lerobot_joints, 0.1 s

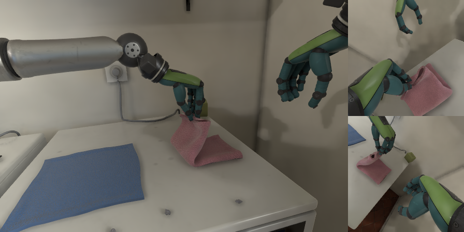R joints 77 19 -67 52 87 -63 -30, 723 -84 157, 0 1 -100, 56 83 1, 42, tips 15 18 124, 21 76 125, 4 75 125, -13 76 122, -27 78 109. L joints 64 40 -70 83 71 -42 -3, 672 140 105, 18 -12 -98, -73 65 -21, 0, tips 15 -37 125, 22 -50 126, 3 -49 127, -12 -47 121, -27 -49 109. Camera 254 -90 269, 77 55 -33, 56 -82 -6
{"right_j1.pos": 77.0, "right_j2.pos": 19.3, "right_j3.pos": -67.4, "right_j4.pos": 51.7, "right_j5.pos": 87.5, "right_j6.pos": -63.2, "right_j7.pos": -30.5, "right_grip.pos": 44, "right_thumb_x.pos": 14.9, "right_thumb_y.pos": 18.2, "right_thumb_z.pos": 124.2, "right_index_x.pos": 21.0, "right_index_y.pos": 75.8, "right_index_z.pos": 125.2, "right_middle_x.pos": 4.1, "right_middle_y.pos": 75.4, "right_middle_z.pos": 125.4, "right_ring_x.pos": -12.7, "right_ring_y.pos": 75.8, "right_ring_z.pos": 121.7, "right_little_x.pos": -27.4, "right_little_y.pos": 78.1, "right_little_z.pos": 109.2, "left_j1.pos": 64.4, "left_j2.pos": 40.3, "left_j3.pos": -69.5, "left_j4.pos": 83.4, "left_j5.pos": 71.2, "left_j6.pos": -41.8, "left_j7.pos": -3.2, "left_grip.pos": 0, "left_thumb_x.pos": 14.6, "left_thumb_y.pos": -36.7, "left_thumb_z.pos": 125.5, "left_index_x.pos": 22.1, "left_index_y.pos": -49.9, "left_index_z.pos": 125.6, "left_middle_x.pos": 2.5, "left_middle_y.pos": -49.3, "left_middle_z.pos": 126.7, "left_ring_x.pos": -12.3, "left_ring_y.pos": -47.3, "left_ring_z.pos": 121.4, "left_little_x.pos": -27.3, "left_little_y.pos": -49.2, "left_little_z.pos": 109.4}

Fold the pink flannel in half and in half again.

{"right_j1.pos": 77.0, "right_j2.pos": 19.3, "right_j3.pos": -67.4, "right_j4.pos": 51.5, "right_j5.pos": 87.5, "right_j6.pos": -63.2, "right_j7.pos": -30.6, "right_grip.pos": 44, "right_thumb_x.pos": 14.8, "right_thumb_y.pos": 18.3, "right_thumb_z.pos": 124.2, "right_index_x.pos": 20.8, "right_index_y.pos": 76.1, "right_index_z.pos": 124.7, "right_middle_x.pos": 4.4, "right_middle_y.pos": 74.7, "right_middle_z.pos": 125.1, "right_ring_x.pos": -12.7, "right_ring_y.pos": 75.7, "right_ring_z.pos": 121.7, "right_little_x.pos": -28.1, "right_little_y.pos": 77.2, "right_little_z.pos": 109.0, "left_j1.pos": 64.3, "left_j2.pos": 39.1, "left_j3.pos": -69.6, "left_j4.pos": 82.0, "left_j5.pos": 71.0, "left_j6.pos": -41.5, "left_j7.pos": -3.5, "left_grip.pos": 0, "left_thumb_x.pos": 17.3, "left_thumb_y.pos": -58.9, "left_thumb_z.pos": 116.7, "left_index_x.pos": 19.9, "left_index_y.pos": -37.7, "left_index_z.pos": 120.4, "left_middle_x.pos": 4.2, "left_middle_y.pos": -41.5, "left_middle_z.pos": 122.7, "left_ring_x.pos": -12.3, "left_ring_y.pos": -47.7, "left_ring_z.pos": 121.6, "left_little_x.pos": -27.1, "left_little_y.pos": -49.6, "left_little_z.pos": 109.4}
